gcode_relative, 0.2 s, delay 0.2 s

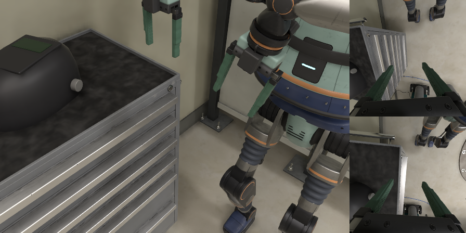R 379 -285 1130, 0 0 -100, 0 100 0, 80. L 410 -43 1113, 4 -25 -97, -4 97 -25, 80. Camera 878 215 1518, -55 -51 -66, -68 74 1

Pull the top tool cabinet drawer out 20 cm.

T2 G91 G1 X-0.8 Y-19.1 Z-19.1 A-6.9 B-0.8 C0.9 S72.0
